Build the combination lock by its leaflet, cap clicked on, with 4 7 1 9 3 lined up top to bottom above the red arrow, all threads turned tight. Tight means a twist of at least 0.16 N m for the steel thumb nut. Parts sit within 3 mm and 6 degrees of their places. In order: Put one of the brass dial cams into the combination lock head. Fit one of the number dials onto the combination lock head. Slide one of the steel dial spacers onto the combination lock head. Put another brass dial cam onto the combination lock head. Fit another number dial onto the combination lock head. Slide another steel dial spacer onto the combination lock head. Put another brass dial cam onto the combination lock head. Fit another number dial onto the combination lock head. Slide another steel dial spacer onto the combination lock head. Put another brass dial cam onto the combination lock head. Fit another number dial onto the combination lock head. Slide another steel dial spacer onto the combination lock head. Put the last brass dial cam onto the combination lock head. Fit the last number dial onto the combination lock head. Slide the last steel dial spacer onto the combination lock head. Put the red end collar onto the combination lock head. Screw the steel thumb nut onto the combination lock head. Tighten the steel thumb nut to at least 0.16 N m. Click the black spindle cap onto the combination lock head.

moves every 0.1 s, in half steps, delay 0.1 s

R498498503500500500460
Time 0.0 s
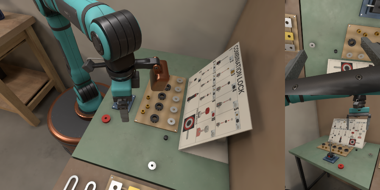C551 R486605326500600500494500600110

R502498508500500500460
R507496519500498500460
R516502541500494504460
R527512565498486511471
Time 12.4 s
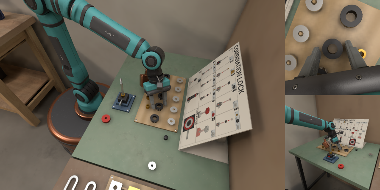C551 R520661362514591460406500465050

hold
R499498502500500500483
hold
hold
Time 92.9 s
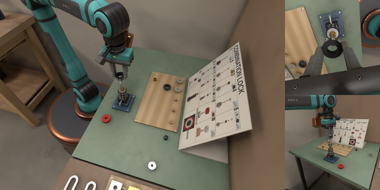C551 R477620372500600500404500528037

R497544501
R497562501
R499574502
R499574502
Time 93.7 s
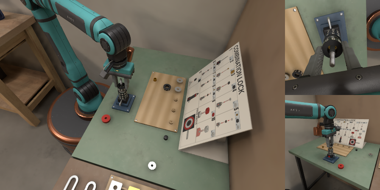C551 R477637372500600500404500528037

hold
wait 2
R497506501
R497512501
hold
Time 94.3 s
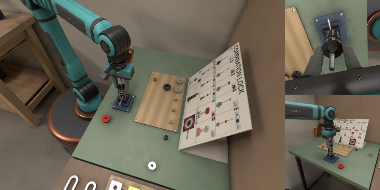C551 R477638372500600500404500528037

R497506501500500500513
hold
hold
hold
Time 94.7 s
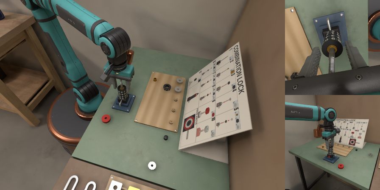C551 R477640372500600500404500528050

R500496500
R500484500
R499468502500500500494
R497438501500498500500
R499412502500494500500
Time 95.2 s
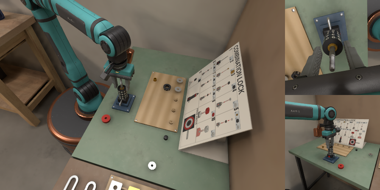C551 R477637372500600500404500528044

R508402503500490500500
R523408505500486500500
R557434515500480500500
R590460523500476500500
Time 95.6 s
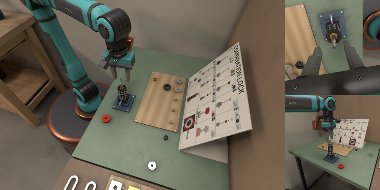C551 R479623373500600500403500523044

R621492531500472500500
R633514534502470501500
R639532535503470499500
R639542535501468498500
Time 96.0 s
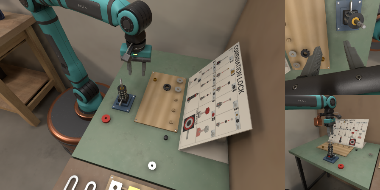C551 R496622377499600500400499509044

R636552536501468498500
R634560536501468498500
R630568534501470498500
R626574534501470498500
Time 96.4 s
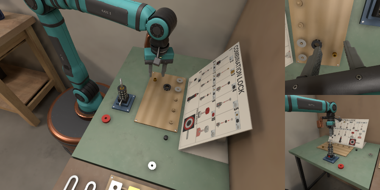C551 R518630382499600500400499492044

R620584532501470498500
R614592531501470498500
R597600527501472498500
R577600521499476497500
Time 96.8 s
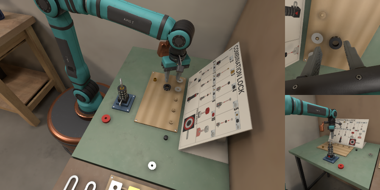C551 R537643387499600500403499476044

R550586515499484497500
R528564508
R511538505
hold
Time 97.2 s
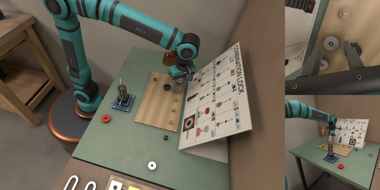C551 R545656389500600500405500467044

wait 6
R499496502
hold
hold
R499512502
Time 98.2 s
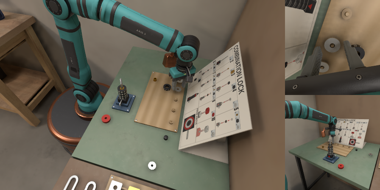C551 R546658389500600500405500467044

R499524502
R499524502
R499514502
hold
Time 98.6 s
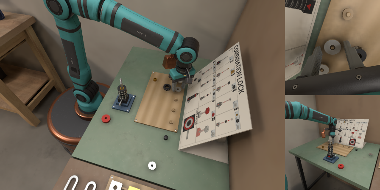C551 R546660389500600500405500467044

hold
R499498502500498500484
hold
hold
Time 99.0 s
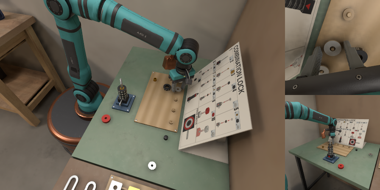C551 R546661389500600500406500467036

hold
R497496501
R497486501500502500493
R497470501
R493440500500502500504
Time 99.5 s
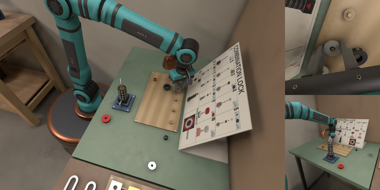C551 R546661389500600500406500467033

R484412499500504500500
R466390494500510500500
R447380490500516500500
R425384483500520500500
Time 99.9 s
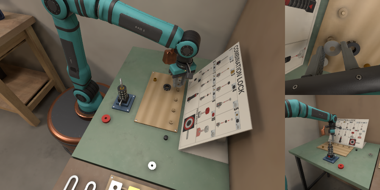C551 R544650389500600500405500469033

R407392478500522500500
R390408474500522500500
R381418473499522502500
R374432471499522502500
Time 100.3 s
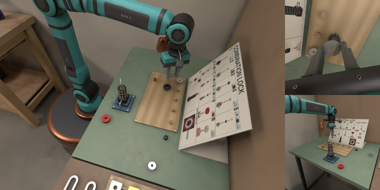C551 R531633386501600501402501480033

R370442468499522502500
R364454467499522502500
R361462467499522502500
R360472466499522502500
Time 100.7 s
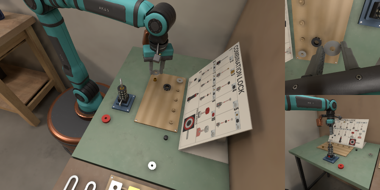C551 R512623381500600501400500491033

R360482466499522502500
R366492468499520502500
R376502470499518502500
R403506477
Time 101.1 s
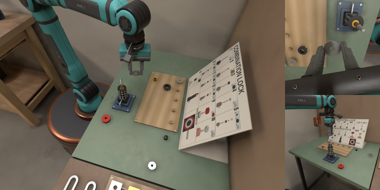C551 R490620375500600501400500503033

R430508483
R460506491
hold
hold
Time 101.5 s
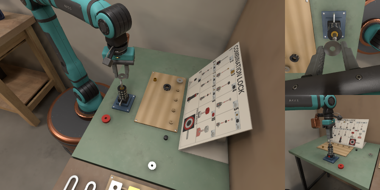C551 R478621372500600500400500508033

R496498500
hold
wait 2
R497506501
R497514501
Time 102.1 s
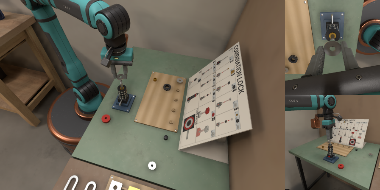C551 R477621372500600500400500508033

R497526501
R500538500
R500556500
R500570500
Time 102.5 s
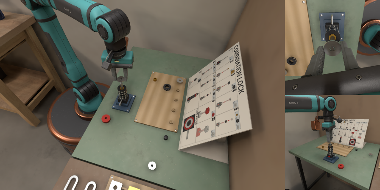C551 R477626372499600500400499508033

R497568501
R497556501
R497534501
R497516501
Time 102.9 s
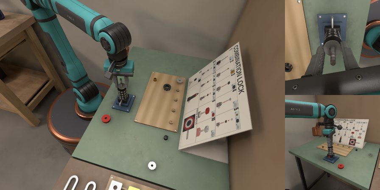C551 R477636372499600500400499508033

hold
hold
hold
R499498502500500500511
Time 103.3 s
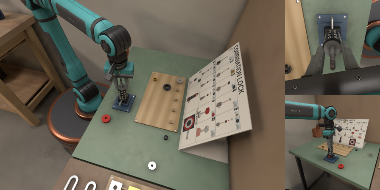C551 R477638372500600500400500508033

hold
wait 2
R498496499
R498486499
R498470499501500498485
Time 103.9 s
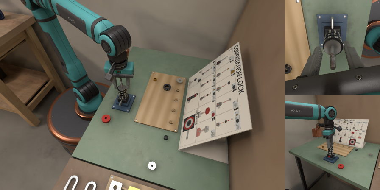C551 R477637372499600500400499508044

R497444501
R499422502
R506416509
R519426519
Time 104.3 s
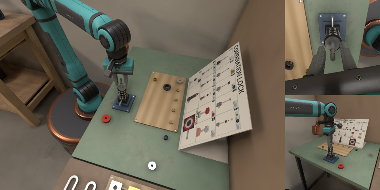C551 R477631372500600501400500508029

R546450544
R570474565
R592500583
R601518591500500500500
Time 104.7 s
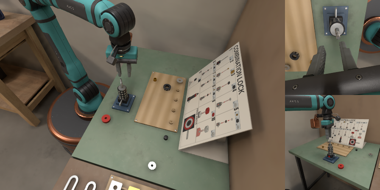C551 R483622377500600500400500508029

R603538595
R601552594
R596568591
R590580585501500498500
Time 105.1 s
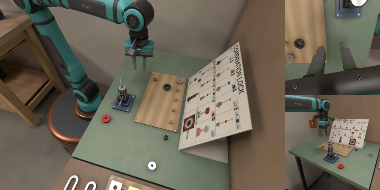C551 R498626391499600500400499508029

R581596577
R569608566
R553616551
R538614537
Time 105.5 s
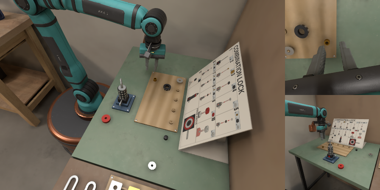C551 R512640403499600500400499508029

R521596523
R510570514
R501540506
hold
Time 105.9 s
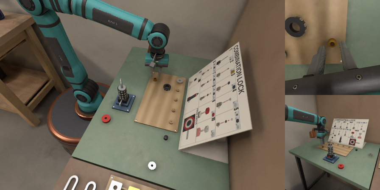C551 R517656408499600500400499508029

hold
hold
hold
R499512502
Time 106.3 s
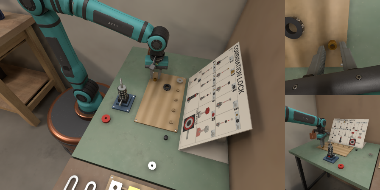C551 R517658408500600500400500508029

R499524502
R499526502
hold
hold
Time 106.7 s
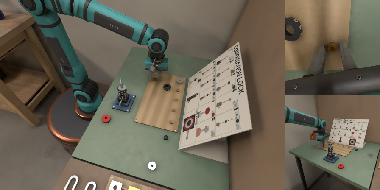C551 R517662408500600500400500508029

hold
R497498501500500500484
hold
hold
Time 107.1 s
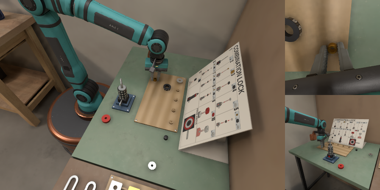C551 R517662408500600500400500508018

hold
R500496500
R500486500500500500492
R498472499
R496442500
R492416495
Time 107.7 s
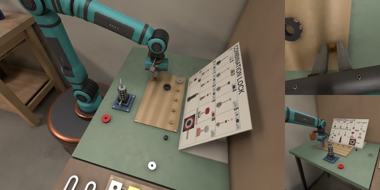C551 R517661408500600500400500508018

R483390486
R470378476
R455376463
R442382450
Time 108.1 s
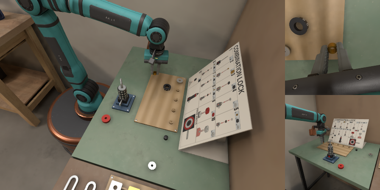C551 R515646406500600500400500508018

R429392437
R419404431
R410420422
R404434416
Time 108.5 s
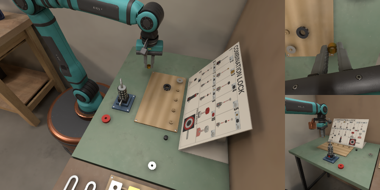C551 R506629398500600501400500508018

R398450410
R397464409
R399480413
R406494420
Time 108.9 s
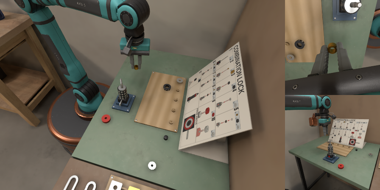C551 R491620384500600501400500508018

R426504438
R446506455
R470506473
hold
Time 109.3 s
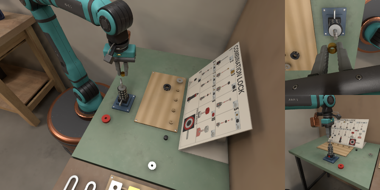C551 R479619374500600501400500508018

R493502496
hold
hold
hold
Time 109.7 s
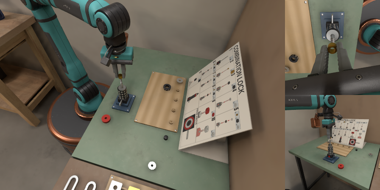C551 R477620372500600500400500508018

R499506502
R499514502
R499526502
R497536501
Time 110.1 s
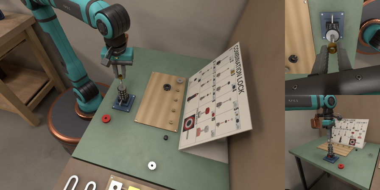C551 R477622372500600500400500508018

R497554501
R497566501
R497566501
R497554501
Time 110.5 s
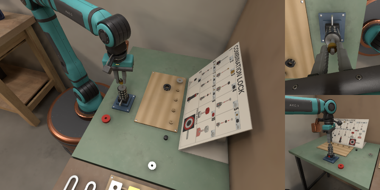C551 R477630372499600500400499508018

R497534501
hold
hold
hold
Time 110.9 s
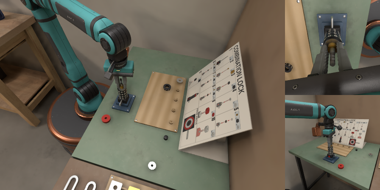C551 R477636372500600500400500508018

hold
R497498501500500500511
hold
hold
hold
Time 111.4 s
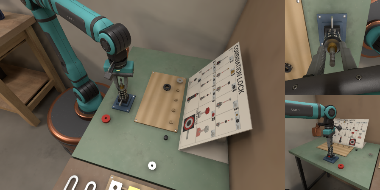C551 R477636372500600500400500508029

R500496500500500500521
R500486500
R499470502
R497442501
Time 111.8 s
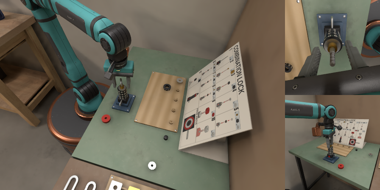C551 R477636372499600500400499508050

R501418503
R517414506
R540426516
R572456528500502500500
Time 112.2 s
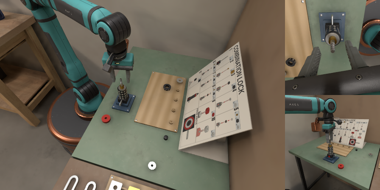C551 R477625372500600500400500508050

R601486539
R619516548
R627536551501502498500
R627552551
